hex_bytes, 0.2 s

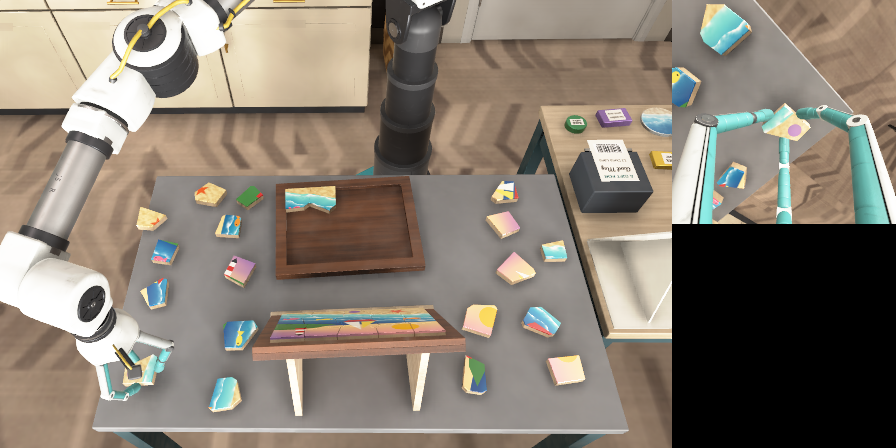R -344 872 291, 0 100 0, -97 0 -24, 37, tips 0 -23 198, 22 13 199, -23 13 199. Base. Camera 1734, -1 83 56, 100 2 0

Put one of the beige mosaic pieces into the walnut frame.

7346E374C7FB7F6915DF4800800800800800800800800800800800800
